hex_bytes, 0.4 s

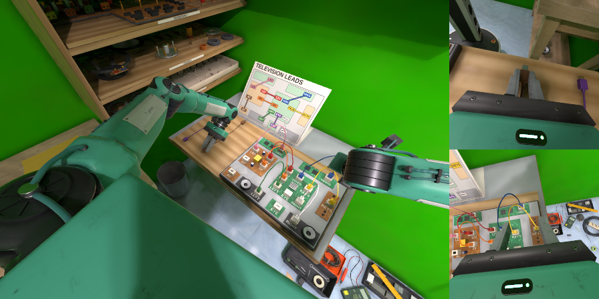R 369 454 291, 44 77 47, 73 0 -68, 55. L -93 661 562, -53 62 -58, -74 -1 67, 17. Base. Head 32 50. Camera 703, 0 77 64, 100 0 0

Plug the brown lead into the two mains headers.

8007FC7FF80080080080A9637F451E7FF53380DFEC800800800800800
